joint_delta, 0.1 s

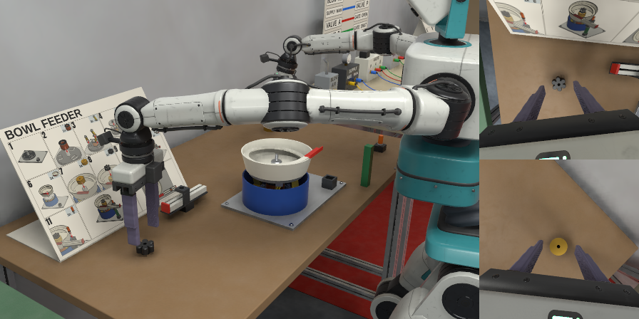R joints 91 47 -99 59 -81 69 -15, 632 -382 50, 23 11 -97, 45 -90 0, 80. L joints 100 40 -123 40 -65 80 0, 591 468 57, 0 0 -100, 7 -100 0, 70. Torso joints 325. Base. Camera -4 1279 640, 38 -84 -39, -91 -42 0

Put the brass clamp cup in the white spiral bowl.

R492495479496511474498500 L500500500501499500501500 B500500500
